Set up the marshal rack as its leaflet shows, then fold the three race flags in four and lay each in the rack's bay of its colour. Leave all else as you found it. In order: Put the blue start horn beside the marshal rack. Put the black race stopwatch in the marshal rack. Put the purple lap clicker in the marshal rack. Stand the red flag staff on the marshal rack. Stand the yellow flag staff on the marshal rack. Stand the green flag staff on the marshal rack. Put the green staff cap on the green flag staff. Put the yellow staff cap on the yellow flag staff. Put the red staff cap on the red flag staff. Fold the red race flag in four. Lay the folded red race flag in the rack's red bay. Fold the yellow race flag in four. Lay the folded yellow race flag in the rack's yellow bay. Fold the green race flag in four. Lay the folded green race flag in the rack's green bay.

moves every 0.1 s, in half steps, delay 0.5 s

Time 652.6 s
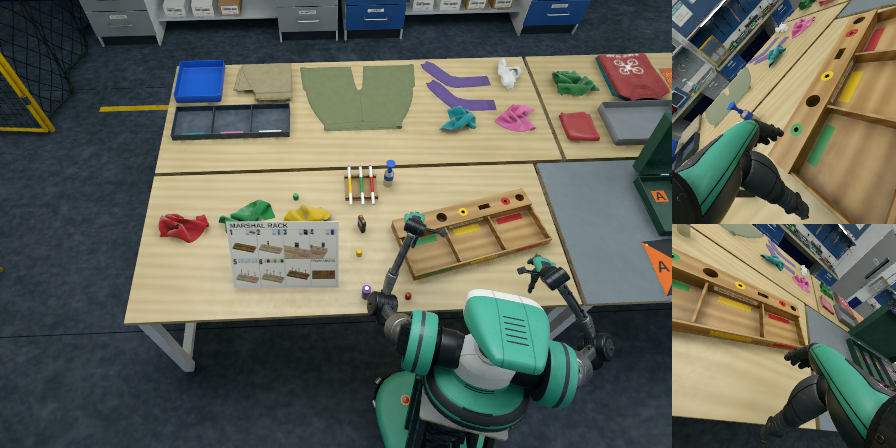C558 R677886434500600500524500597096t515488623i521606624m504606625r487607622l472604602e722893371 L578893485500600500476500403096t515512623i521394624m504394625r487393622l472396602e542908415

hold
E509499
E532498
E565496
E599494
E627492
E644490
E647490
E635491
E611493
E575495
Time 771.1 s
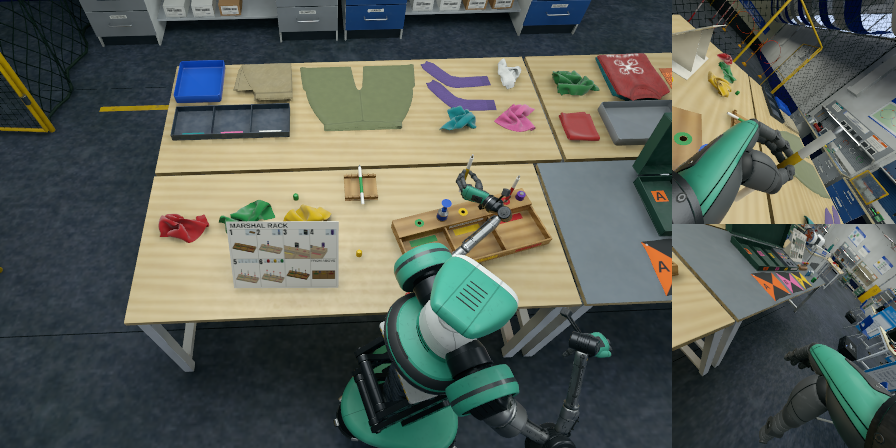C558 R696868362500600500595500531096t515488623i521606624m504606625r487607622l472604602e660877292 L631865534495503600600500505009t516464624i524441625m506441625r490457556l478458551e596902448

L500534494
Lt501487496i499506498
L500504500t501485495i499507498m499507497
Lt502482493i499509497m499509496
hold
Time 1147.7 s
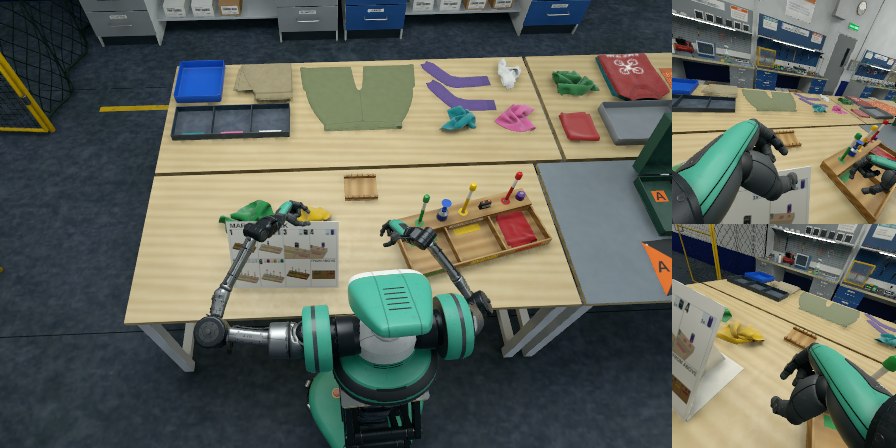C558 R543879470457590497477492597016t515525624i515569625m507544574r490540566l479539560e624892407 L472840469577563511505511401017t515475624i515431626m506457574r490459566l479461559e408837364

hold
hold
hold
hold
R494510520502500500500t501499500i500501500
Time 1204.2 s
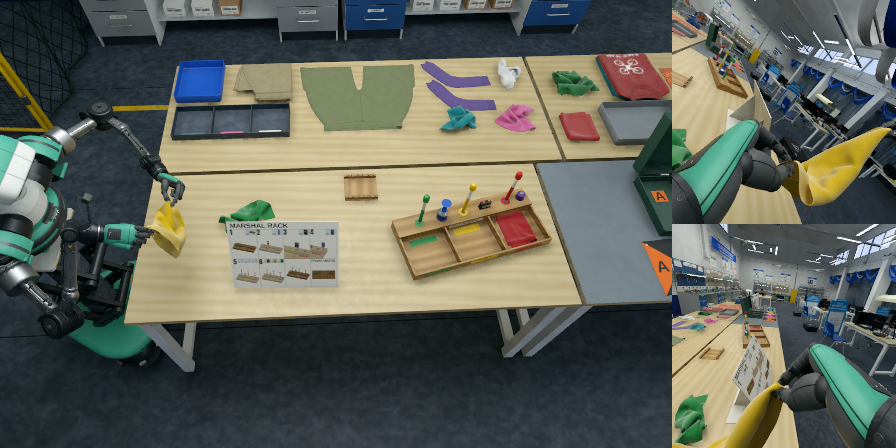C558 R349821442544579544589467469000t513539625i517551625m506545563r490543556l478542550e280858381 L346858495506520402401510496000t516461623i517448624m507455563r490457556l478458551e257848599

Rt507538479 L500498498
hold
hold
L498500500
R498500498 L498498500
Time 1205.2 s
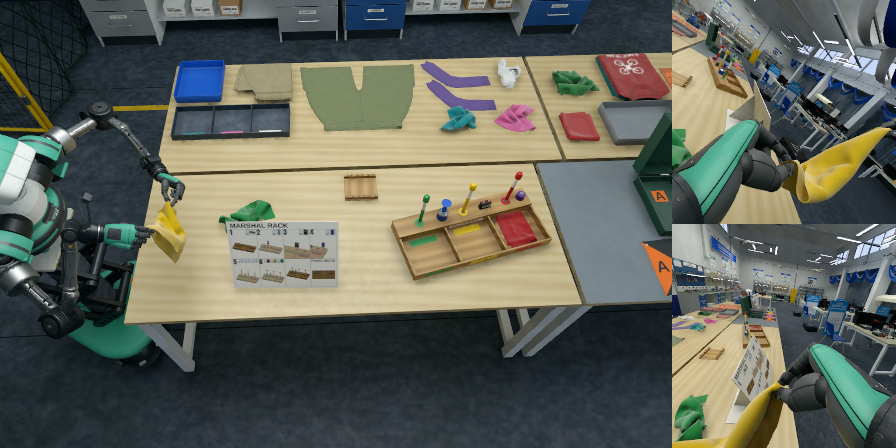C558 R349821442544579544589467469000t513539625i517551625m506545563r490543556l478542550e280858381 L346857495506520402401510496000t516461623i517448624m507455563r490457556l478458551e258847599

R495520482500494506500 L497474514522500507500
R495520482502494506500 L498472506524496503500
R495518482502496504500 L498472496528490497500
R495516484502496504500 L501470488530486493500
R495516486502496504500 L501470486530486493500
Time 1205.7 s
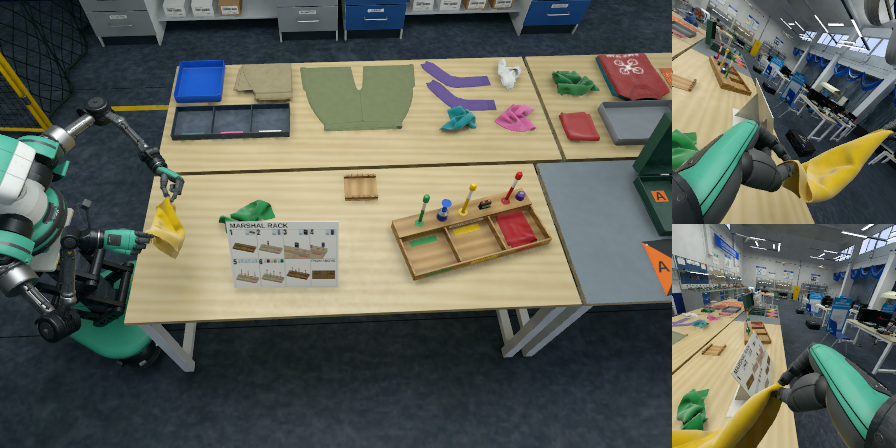C558 R347825438540580545591470471000t513540625i517551625m506545563r490543556l478542550e276861378 L345854498502533406400506500000t516461623i517448624m507455563r490457556l478458551e257841600

R495516488502496506500 L501472486528486493500
R494516490 L501472486528486493500
R494516490502498506500 L501472488528486493500
R495516488502498504500 L499472488528486493500
R495516488502496504500 L499474488530486493500
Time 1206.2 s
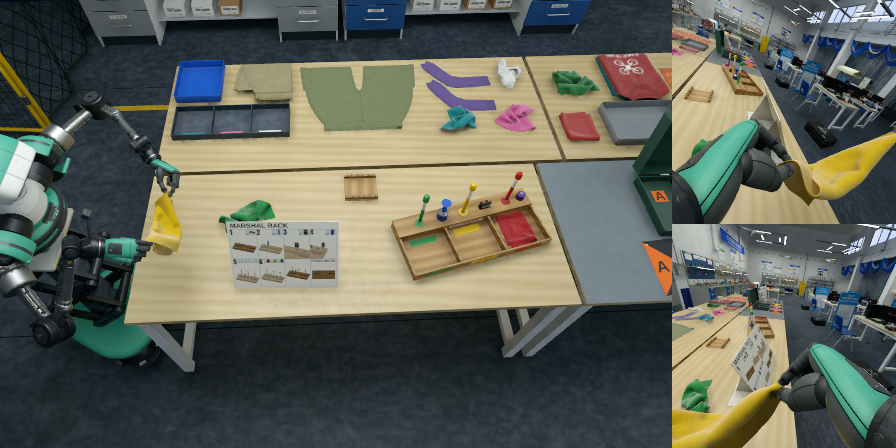C558 R346829434535581548593474475000t513540624i517551625m506545563r490543556l478542550e272864375 L345848499507553415400506495000t516461623i517448624m507455563r490457556l478458551e258833599

R493516488502496504500 L501474486530486493500
R495516488502498506500 L501472486528486493500
R495516488502498506500 L501472486528486493500
R495514488502496504500 L501472488530486493500
R495514488502496504500 L501474488530486493500
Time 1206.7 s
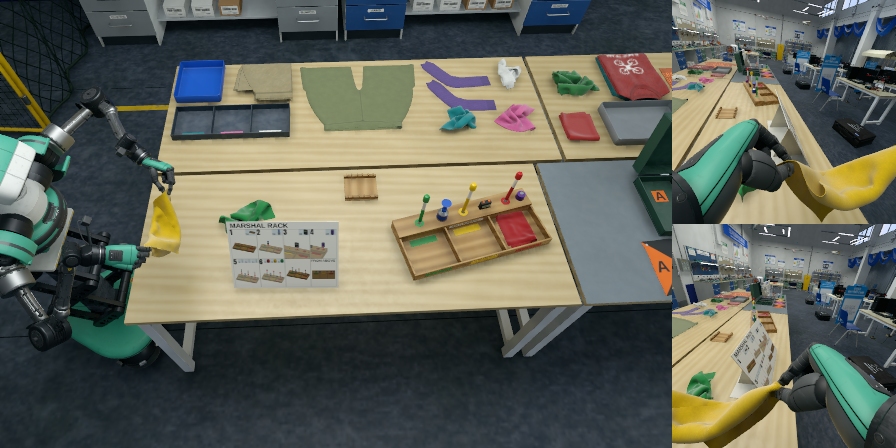C558 R345834431531581550595478477000t513540624i517551625m506545563r490543556l478542550e268866373 L346842497520571432402514485000t516461623i517448624m507455563r490457556l478458551e263825595

R495514488502498504500 L499476486528486493500
R494516490502498506500 L499476486528486493500
R494514490502496504500 L501476484528486493500
R495514488502496504500 L501474484530486493500e515454445
R495516488502498504500e482504491 L501476484530486493500e513454443
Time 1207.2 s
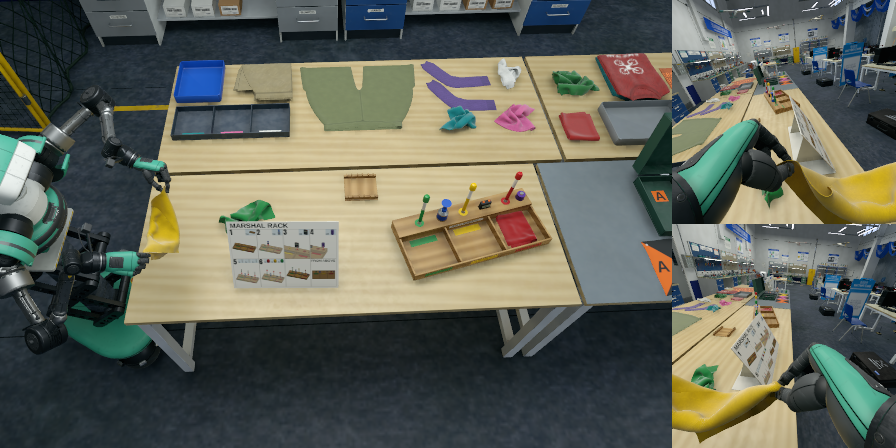C558 R343838428526582552596482480000t512540624i517551625m506545563r490543556l478542550e264868372 L347835494532584456405525479000t516461623i517448624m507455563r490457556l478458551e270816586

R495518488502498504500 L499476486528486493500
R496510492502498504500 L498482492
L498494498506496498500
R500498502500500500500
hold
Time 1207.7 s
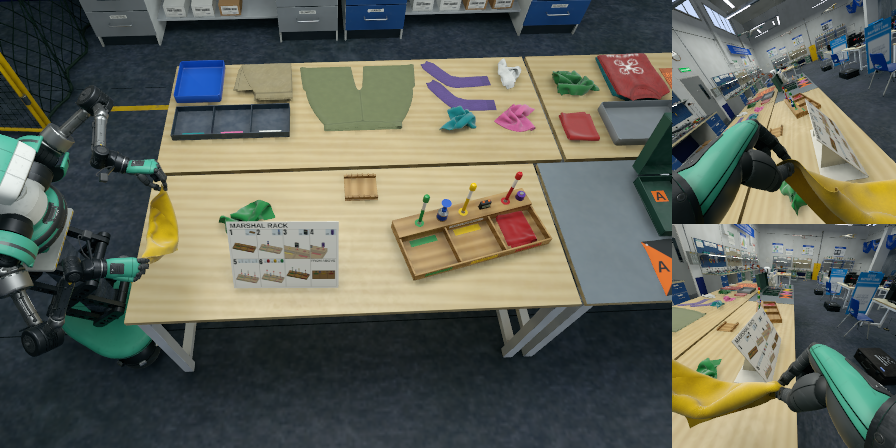C558 R342842425521581554597486482000t512540624i517551625m506545563r490543556l478542550e261870370 L347830492541590482410536475000t516461623i517448624m507455563r490457556l478458551e275806574

hold
hold
hold
R498500500
hold
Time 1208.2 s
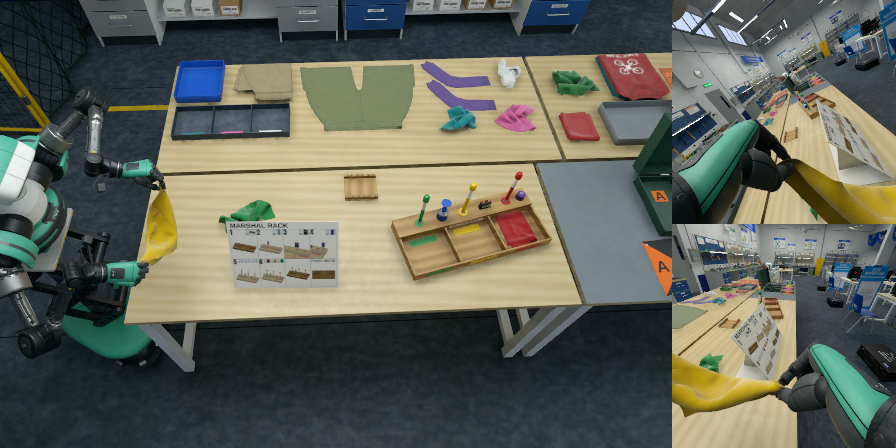C558 R341844424519581555598489483000t512540624i517551625m506545563r490543556l478542550e259871369 L347826490544590497413542474000t516461623i517448624m507455563r490457556l478458551e276801567

hold
hold
hold
hold
hold
R500500500
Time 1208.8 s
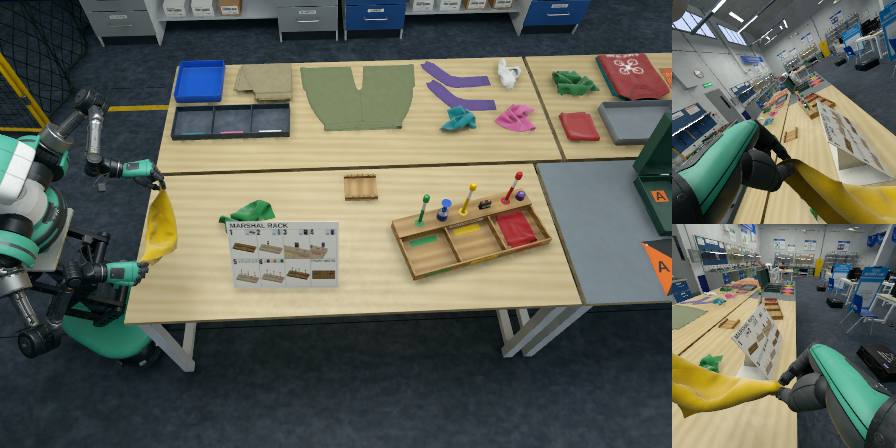C558 R341844424519581555598488483000t512540624i517551625m506545563r490543556l478542550e259871369 L347826490544590496413542474000t516461623i517448624m507455563r490457556l478458551e276801567

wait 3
Rt508537480i508463477l500500501
Rt506525488i505475487m500499503r500499502
Rt503504497i500498497m500498507r500498507l501498505
Rt503491500i498514501m500500508r500499506l501497506
Rt503489500i498514500m500501507r500499504l501498507
Rt502488501i498514500m500500502r500500502
Rt500495501i499505500m500500502r500500502l500500502
Rt500499500i500501500r500500502l500500501
R498504500502500500500t500497500i500503500m500500502r500500502
R494520502510498500500t500493500i500507500
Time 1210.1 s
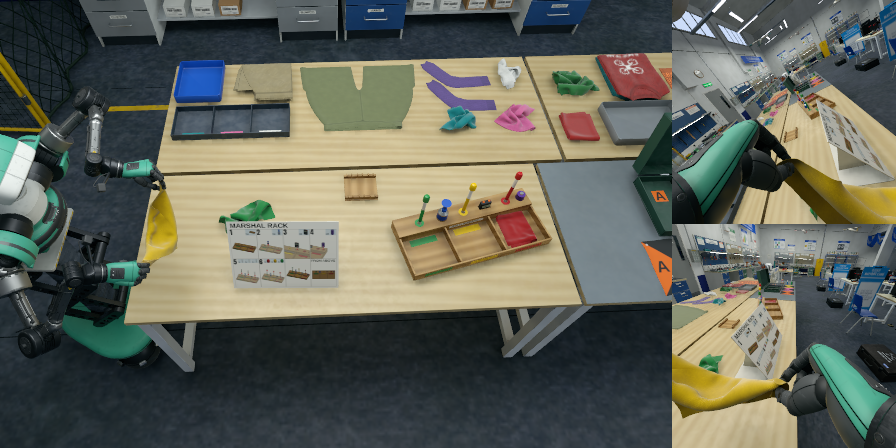C558 R341844424519581555598489483000t514537624i516557625m506544570r490541562l479539556e258871369 L347826490544590496413542474000t516461623i517448624m507455563r490457556l478458551e276801567

R490538506520496501500
R488548505524496501500i500504500r500499501
R488550503526496503500
R488552501526498503500 L500498500
R488554503526498501500
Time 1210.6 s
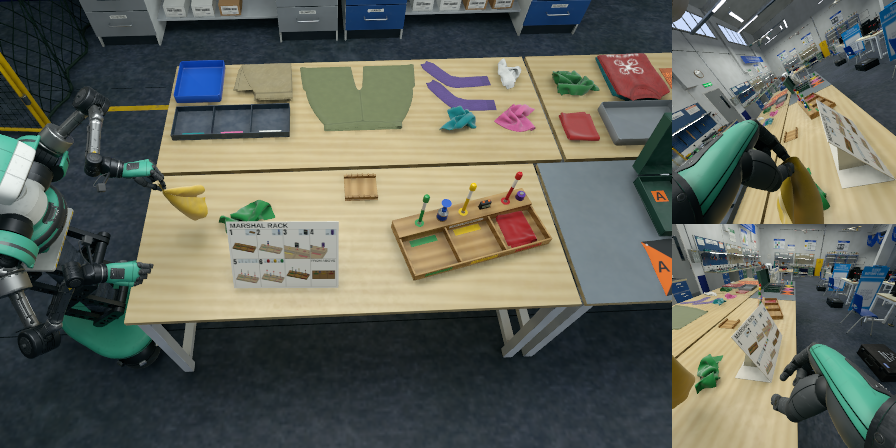C558 R341845424519581556598489483013t515527624i515567625m506544573r490541565l478539559e258871369 L347826491544590496413542474000t516461623i517448624m507455563r490457556l478458551e276801567

R488554505524496501500
R488552507524496501500
R488552507524496503500
R486554505526496503500
R486554503526496501500
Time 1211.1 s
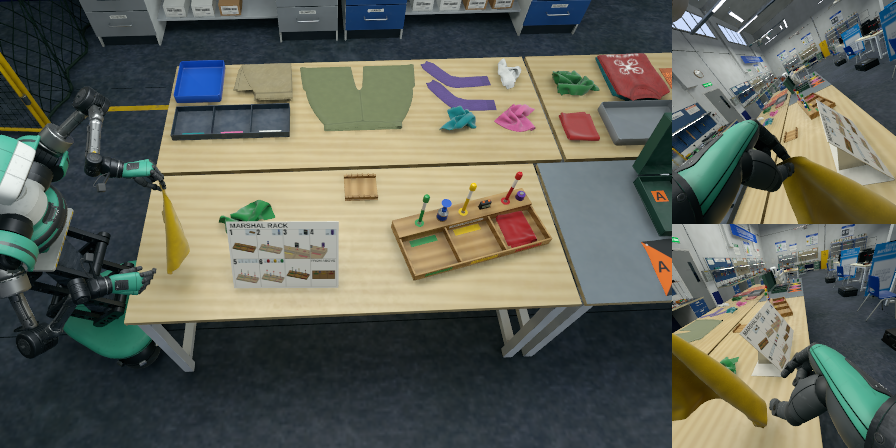C558 R338857425516567572599494484021t515522625i515572625m506544574r490540566l479539559e248884373 L347826490544590496413542474000t516461623i517448624m507455563r490457556l478458551e276801567

R488548505522498501500
R494528504514500501500
R498510502
hold
hold
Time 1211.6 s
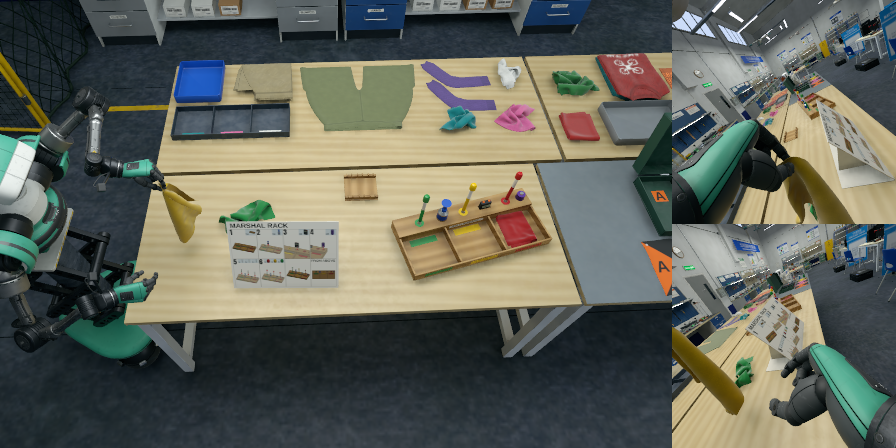C558 R334870427512550586599498487021t515522625i515572625m506544574r490540566l479539559e236896382 L347826490544590496413542474000t516461623i517448624m507455563r490457556l478458551e276801567

hold
hold
R500498502 L500500502
R500498502500498500500
hold
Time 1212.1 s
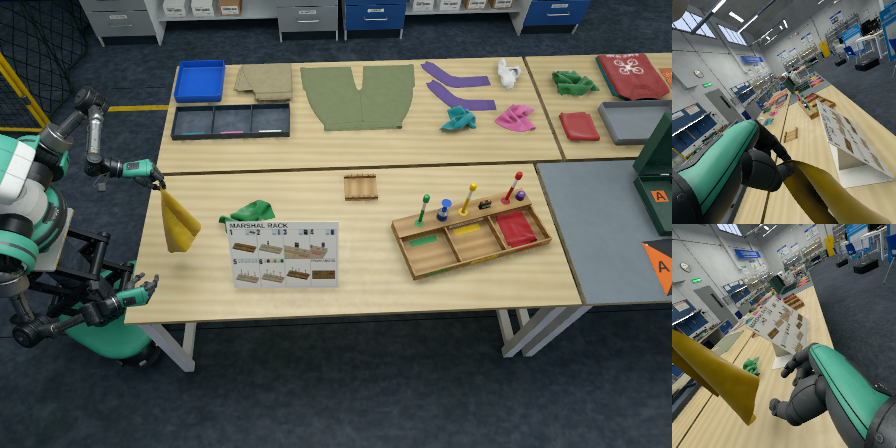C558 R333875428512542590599500487021t515522625i515572625m506544574r490540566l479539559e231900388 L347826490544590496413542474000t516461623i517448624m507455563r490457556l478458551e276801567

L500500500
hold
hold
hold
hold
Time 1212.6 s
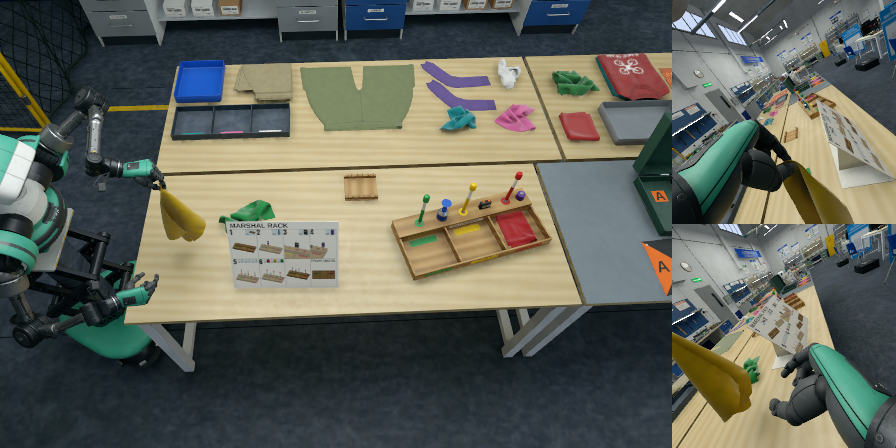C558 R333875428511542590599500488021t515522625i515572625m506544574r490540566l479539559e231900387 L347826491544590496413542474000t516461623i517448624m507455563r490457556l478458551e276801567

hold
hold
hold
hold
hold
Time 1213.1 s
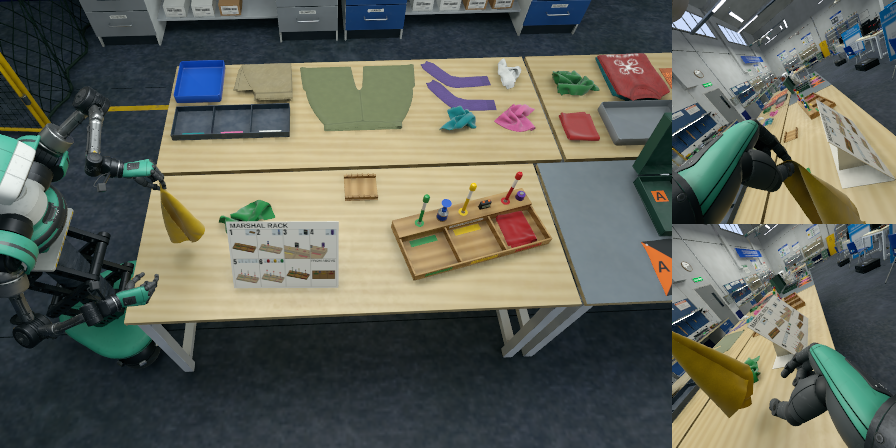C558 R333875428511542590599500488021t515522625i515572625m506544574r490540566l479539559e231900387 L347826491544590496413542474000t516461623i517448624m507455563r490457556l478458551e276801567

hold
hold
hold
hold
hold
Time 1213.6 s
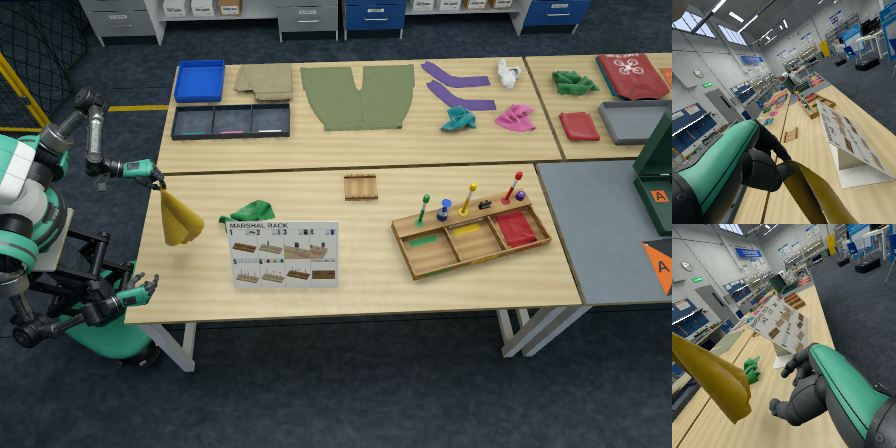C558 R333875428511542590599500488021t515522625i515572625m506544574r490540566l479539559e231900387 L347826491544590496413542474000t516461623i517448624m507455563r490457556l478458551e276801567

hold
hold
hold
hold
hold
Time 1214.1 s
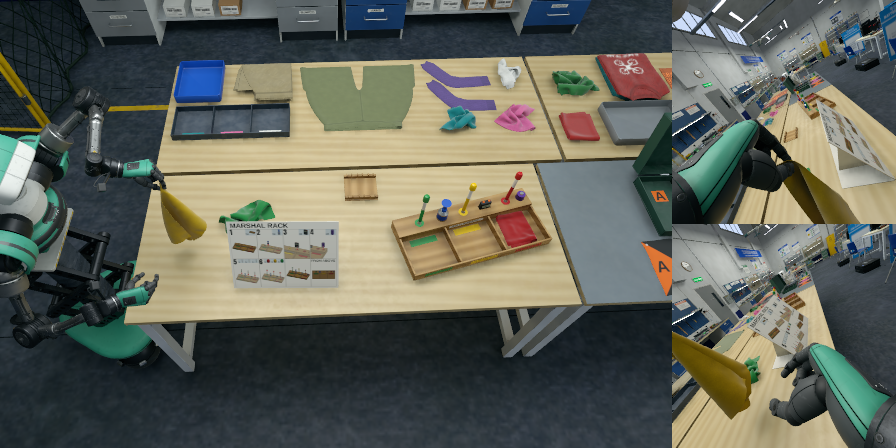C558 R333875428511542590599500488021t515522625i515572625m506544574r490540566l479539559e231900387 L347826491544590496413542474000t516461623i517448624m507455563r490457556l478458551e276801567

hold
hold
hold
hold
hold
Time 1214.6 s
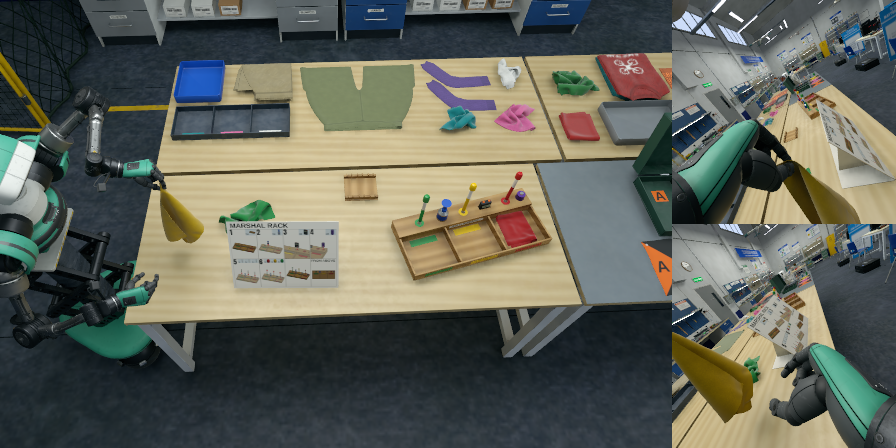C558 R333875428511542590599500488021t515522625i515572625m506544574r490540566l479539559e231900387 L347826491544590496413542474000t516461623i517448624m507455563r490457556l478458551e276801567

hold
hold
hold
hold
hold
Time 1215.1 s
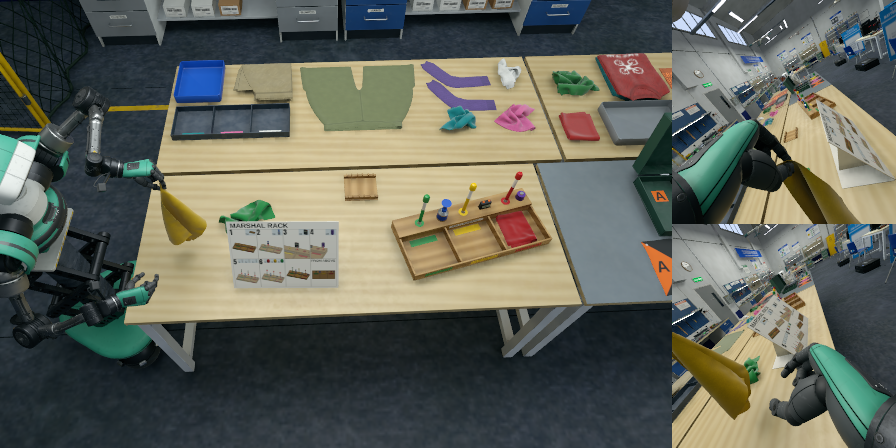C558 R333875428511542590599500488021t515522625i515572625m506544574r490540566l479539559e231900387 L347826491544590496413542474000t516461623i517448624m507455563r490457556l478458551e276801567

hold
hold
hold
hold
hold
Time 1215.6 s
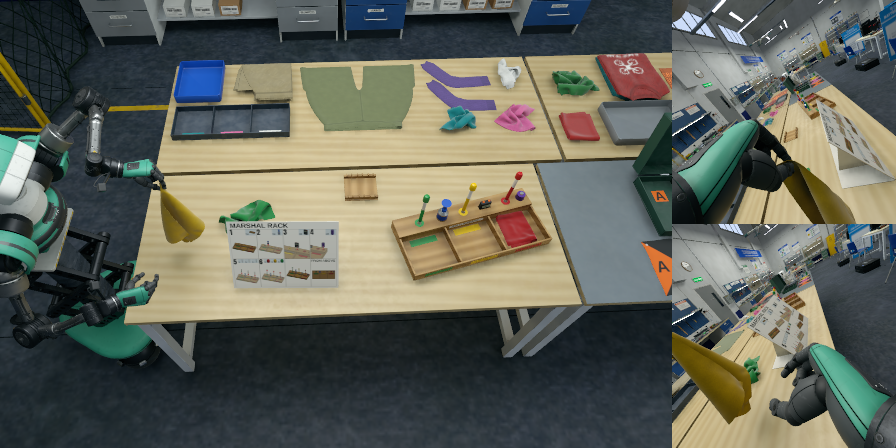C558 R333875428511542590599500488021t515522625i515572625m506544574r490540566l479539559e231900387 L347826491544590496413542474000t516461623i517448624m507455563r490457556l478458551e276801567

hold
hold
hold
hold
hold
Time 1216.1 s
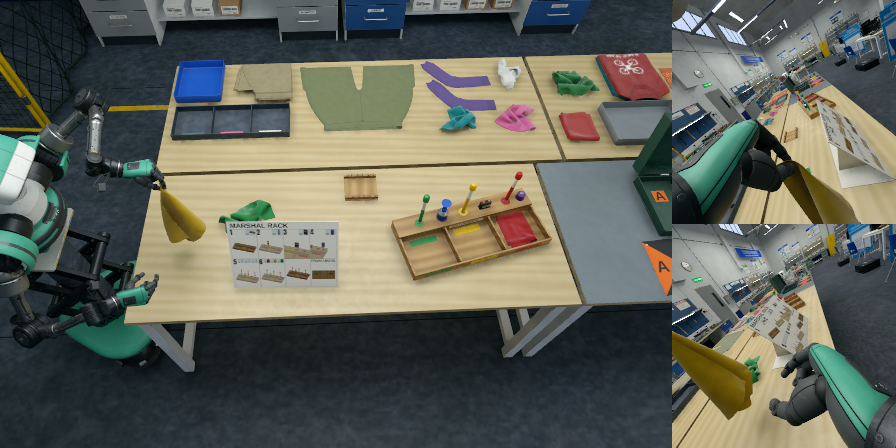C558 R333875428511542590599500488021t515522625i515572625m506544574r490540566l479539559e231900387 L347826491544590496413542474000t516461623i517448624m507455563r490457556l478458551e276801567

hold
hold
hold
hold
hold
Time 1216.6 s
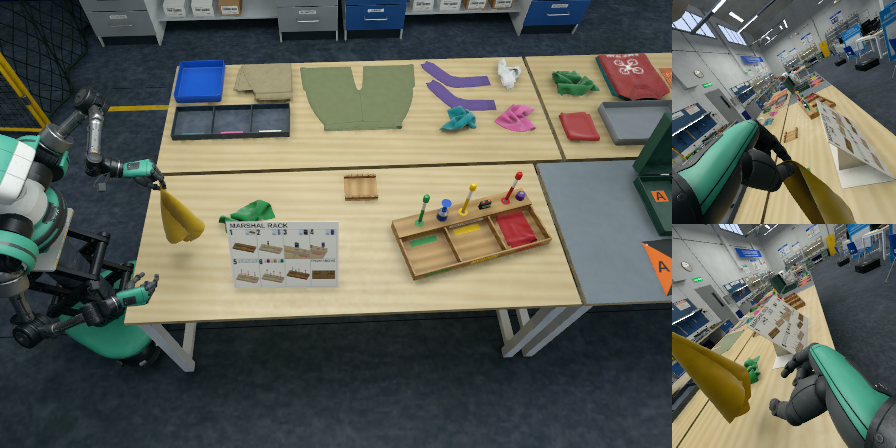C558 R333875428511542590599500488021t515522625i515572625m506544574r490540566l479539559e231900387 L347826491544590496413542474000t516461623i517448624m507455563r490457556l478458551e276801567

hold
hold
hold
hold
hold
